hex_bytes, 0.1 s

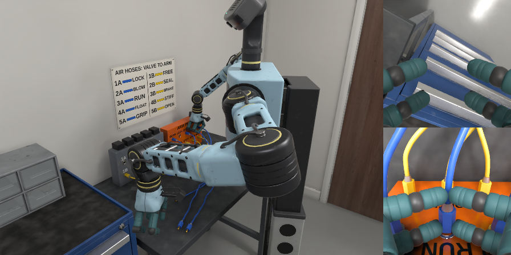R 13 627 1478, -6 100 4, -62 0 -79, 0, tips 19 -7 108, 19 9 109, -19 12 107, -19 -12 107. L -113 518 576, 0 100 1, -16 1 -99, 33, tips 19 25 110, 19 -25 110, -19 -25 110, -19 25 109. Base. Camera 1549, -1 37 93, 100 2 0

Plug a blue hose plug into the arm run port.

806803803800800800FFF800800800800800800800800800800800800800800800800800800B31800800800800800800800800800800800800800800800
